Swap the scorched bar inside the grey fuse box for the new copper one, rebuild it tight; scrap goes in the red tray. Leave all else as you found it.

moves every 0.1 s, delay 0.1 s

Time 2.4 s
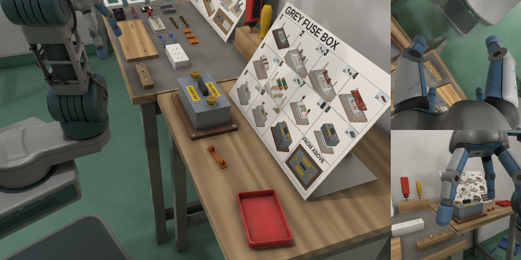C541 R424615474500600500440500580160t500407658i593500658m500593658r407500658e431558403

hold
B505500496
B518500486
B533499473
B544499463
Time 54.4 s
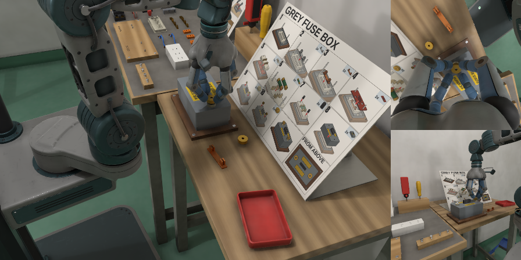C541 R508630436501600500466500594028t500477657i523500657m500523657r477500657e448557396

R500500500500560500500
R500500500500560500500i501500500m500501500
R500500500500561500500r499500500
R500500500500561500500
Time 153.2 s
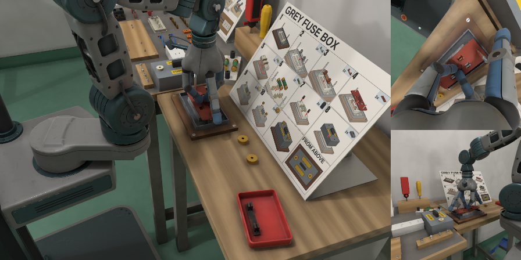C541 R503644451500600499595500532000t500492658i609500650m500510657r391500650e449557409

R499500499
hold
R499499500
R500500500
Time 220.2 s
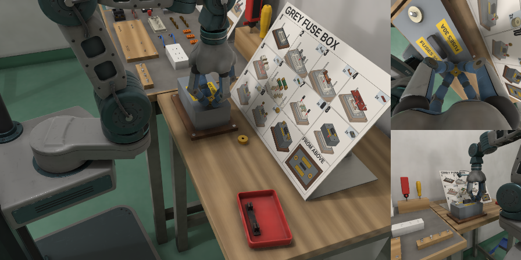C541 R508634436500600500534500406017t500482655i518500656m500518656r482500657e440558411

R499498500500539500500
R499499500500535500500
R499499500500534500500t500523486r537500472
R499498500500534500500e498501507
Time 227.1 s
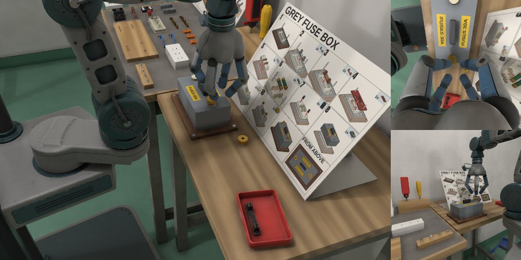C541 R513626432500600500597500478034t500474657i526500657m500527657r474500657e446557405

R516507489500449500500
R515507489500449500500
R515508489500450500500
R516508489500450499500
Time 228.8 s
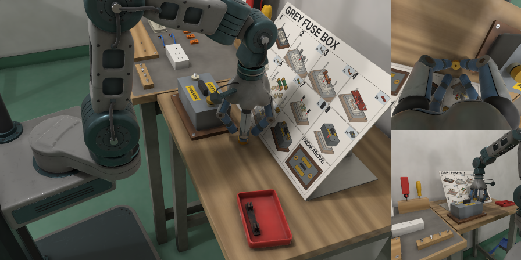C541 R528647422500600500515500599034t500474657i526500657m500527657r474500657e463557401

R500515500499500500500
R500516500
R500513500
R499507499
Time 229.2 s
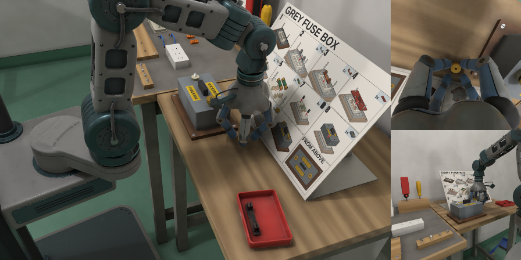C541 R528653422500600500515500599034t500474657i526500657m500527657r474500657e465558402

hold
hold
hold
hold
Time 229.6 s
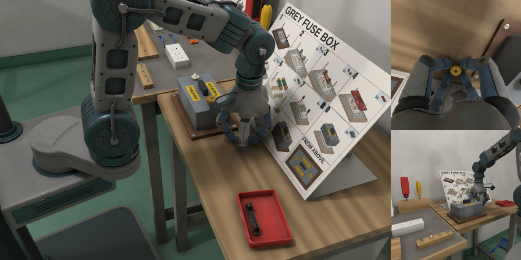C541 R527654421500600500515500599034t500474657i526500657m500527657r474500657e465558402

R500501500t500504500i496500500m500496500r505500500
hold
Rt500504500i496500500r505500500
Rt500504500i495500500m500496500r505500500
Rt500504500m500496500r504500500
Rt500504500i499500500m500496500r501500500
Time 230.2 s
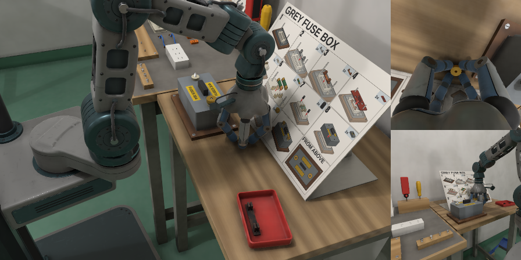C541 R527654421500600500515500599024t500479657i521500658m500522657r479500658e466558402

Rt500501499i497500498m500498499r504500498
Rt500505497i491500495m500492496r510500495
Rt500508495i485500492m500487493r516500492
Rt500509496i485500493m500486493r516500492
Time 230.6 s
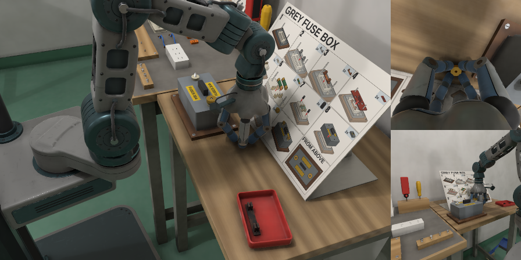C541 R527654421500600500515500599022t500480657i520500657m500521657r480500657e466558402

R500500500
hold
hold
hold
R500492500
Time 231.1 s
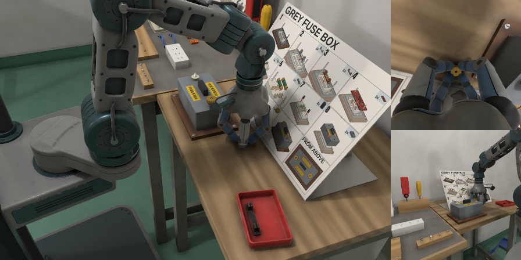C541 R527654421500600500515500599020t500481656i520500657m500520656r481500657e466558402

R500483500
R500471500e491499493
R500463501500499500500
R497459504500494500500
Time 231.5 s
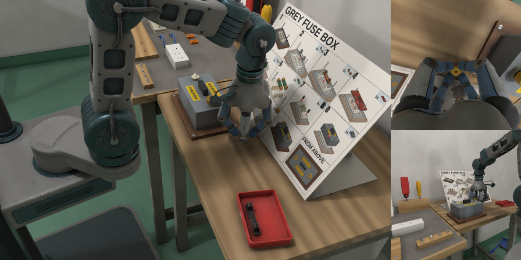C541 R528648421501600500515500599020t500481656i520500657m500520656r481500657e463557400

R493460511500486500500
R486466521500472501500
R480473530500459501500
R476481536500452501500
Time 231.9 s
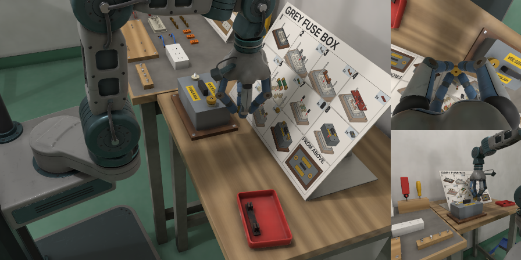C541 R523630427501600500485500599020t500481656i520500657m500520656r481500657e457556399

R475486537500449500500
R475489537500449500500
R475489537500449501500
R476489538500449501500
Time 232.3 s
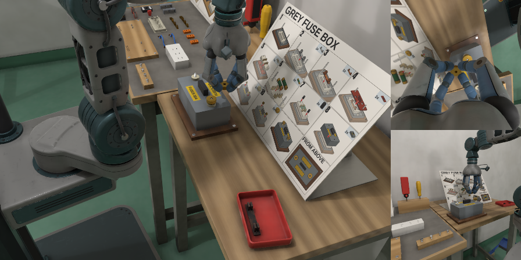C541 R513624443501600500423501563020t500481656i520500657m500520656r481500657e454556401

R476490537500449501500
R476491536500451500500
R477494533500454500500
R481501528501461500500
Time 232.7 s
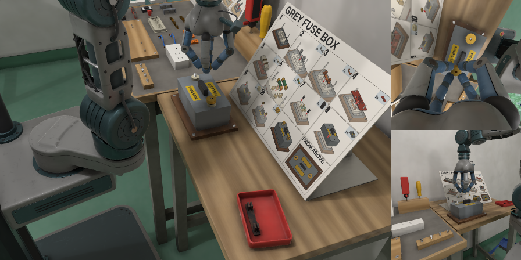C541 R503620458501600500400501496020t500481656i520500657m500520656r481500657e455556405

R486510521500470501500
R492517512500482501500
R497521505501492500500
R499518501
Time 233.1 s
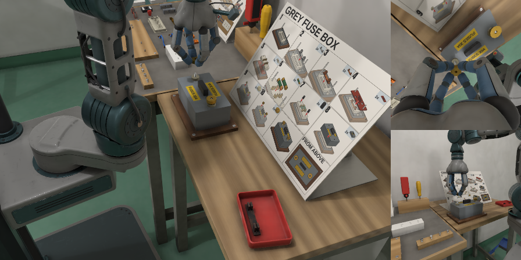C541 R497625466500600500409500459020t500481656i520500657m500520656r481500657e457556407

R500513500
hold
R500502499
R500500499500500500500
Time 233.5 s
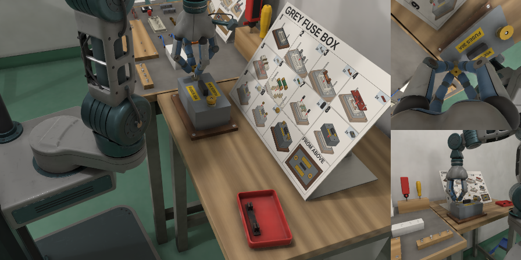C541 R497629466500600500409500458020t500481656i520500657m500520656r481500657e457556407

hold
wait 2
R501500501
R501501501
R500503500
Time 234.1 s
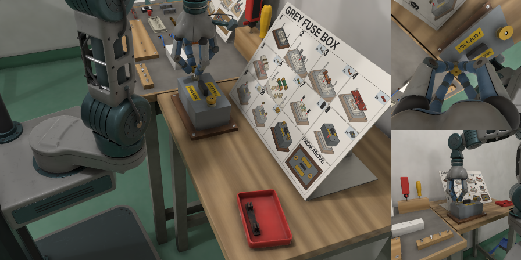C541 R498630466500600500409500458020t500481656i520500657m500520656r481500657e457556407

R499504500
R500504500
R500504500
R500505500
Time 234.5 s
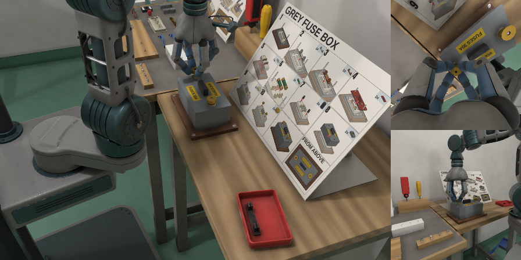C541 R497631466500600500409500458020t500481656i520500657m500520656r481500657e457556407

R500505500
R500504500
R500503500
hold
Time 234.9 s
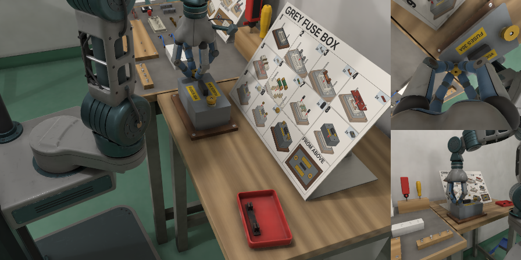C541 R497633466500600501409500458020t500481656i520500657m500520656r481500657e457556407

R500500500
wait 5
R500501500500512500500t500508496i485500493m500485493r516500492
R500501500500525500500t500509496i484500492m500484492r517500491
R500501500500541500500
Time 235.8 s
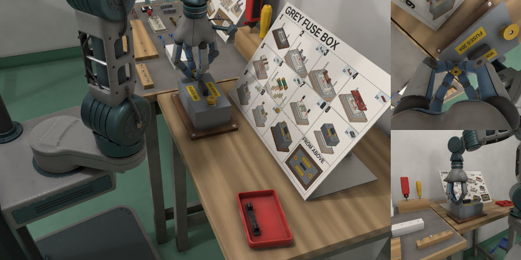C541 R497633466500600500405500469019t500481656i519500657m500520656r481500657e457556407

R500501500500554500500
R500501500500560500500
R500501500500562500500
R500501500500562501500
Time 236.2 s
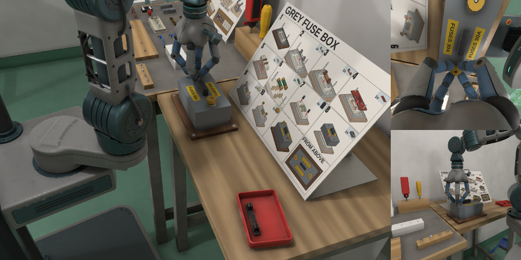C541 R497633466501600501410500543019t500481656i519500657m500519656r481500657e456556408

R500501500500562501500
R500501500500561500500
R500501500500561500500
R500501500500562500500
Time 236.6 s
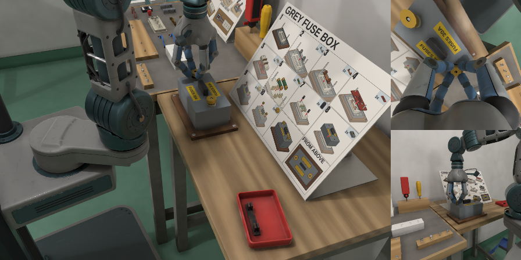C541 R497633466501600500477500597019t500481656i519500657m500519656r481500657e454556409

R500501500500562501500
R500500500500562501500e499500503
R500500501500561500500
R500501501500561500500
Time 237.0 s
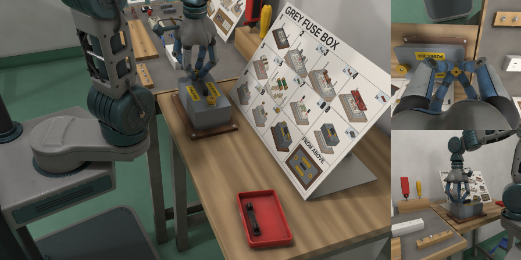C541 R497633466500600500561500579019t500481656i519500657m500519656r481500657e453556410

R500501500500561500500
R500500500500561500500
R500500501500561500500
R501501500500561500500
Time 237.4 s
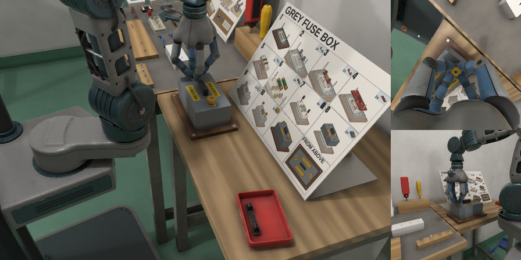C541 R497633466500600500599500513019t500481656i519500657m500519656r481500657e451557412

R501501500500561500500e495501504
R500500500500561500500
R500500500500561500500
R500501500500561500500
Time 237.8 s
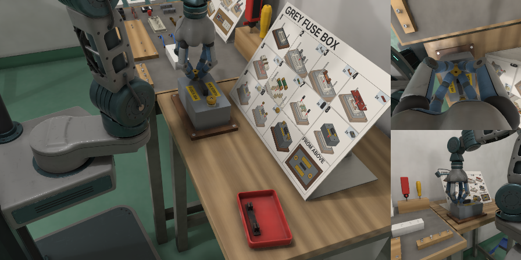C541 R497633466499600500573500432019t500481656i519500656m500519656r481500657e449557414

R500500500500561499500
R500500500500561499500
R500501500500557500500e493500508
R500501500500536500500
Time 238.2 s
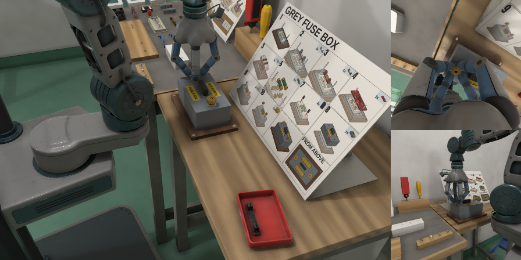C541 R497633466500600500482500402019t500481656i519500657m500519656r481500657e443558419

hold
hold
hold
R500498500500496500500t500505497i492500496m500492496r509500496
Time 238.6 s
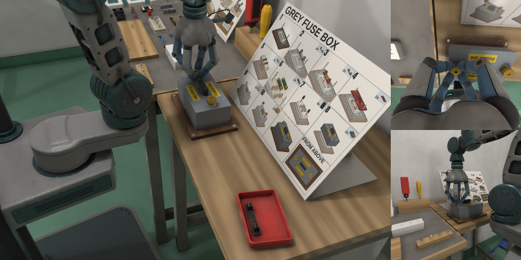C541 R497633466500600500461500408019t500481656i519500656m500519656r481500657e443558419

R500496500500489500500t500501500i501500500m500501500r501500500
R500495500500469500500t500498500i502500500m500502500r498500500
R500494500500450500500t500497500i502500500m500502500r498500500
R500496499500441500500
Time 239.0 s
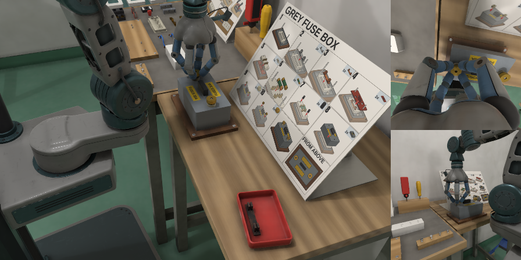C541 R497632466500600500491500400023t500480657i522500657m500522657r479500657e445558417

R500499499500440500500r498500500
R500500500500439500500t500499500i502500500m500501500r497500500
R500500500500439500500t500498500m500502500
R500500500500439500500t500498501m500502501
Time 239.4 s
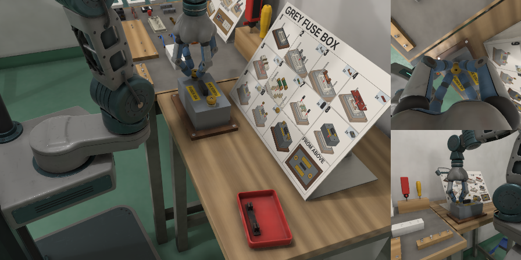C541 R497631466500600500571500430026t500477656i523500657m500522657r477500657e448557414

R500500500500440500500i501500501e511499492
R500500500500440501500m500501501
R500500499500439501500r499500500
R500500500500439500500
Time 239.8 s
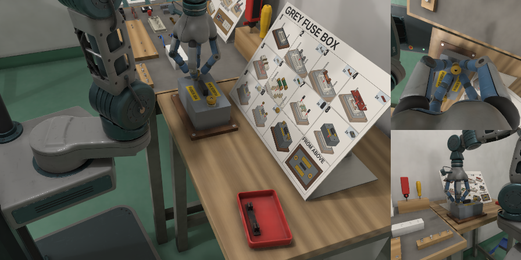C541 R497631466500600500599500510030t500475657i524500658m500524657r476500657e452557411

R500500500500439500500
R500500500500440500500
R500500500500440500500
R500500500500439500500
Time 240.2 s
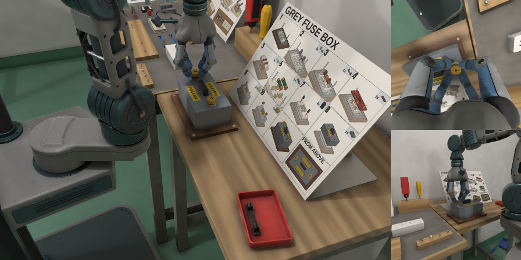C541 R497631466500600500555500584030t500475657i524500658m500524658r475500657e454556409

R500500500500439500500
R500500500500439500500
R500500500500440500500
R500500500500440500500
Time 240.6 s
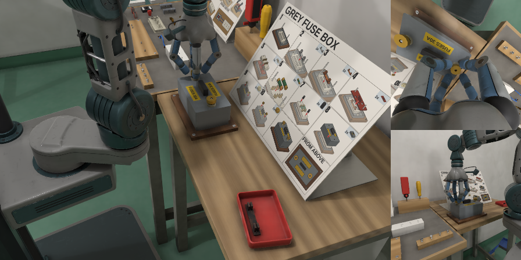C541 R497631466500600500480500598030t500475657i524500658m500524658r475500657e455556409

R500500500500439500500
R500500500500439500500
R501500500500440500500
R500501500500440500500
